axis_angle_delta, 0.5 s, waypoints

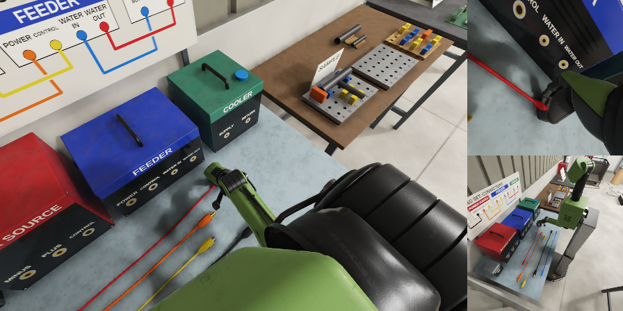R 451 -189 17, 8 -20 -98, 98 22 3, 16, tips 15 30 125, 24 62 126, 7 61 126, -10 40 66. Base. Head -33 58. Camera 107 -37 800, 44 -29 -85, -55 -84 0

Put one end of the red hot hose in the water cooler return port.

position: -0.3 -0.1 -0.4; rotation: -0.25 0.97 0.02 0.8; gripper: 0.0; thumb: 0.4 3.4 -1.5; index: -0.3 -1.8 -0.7; middle: -0.1 -1.6 -0.8; ring: 0.0 0.0 -0.3
base: 0.0 0.0 0.0
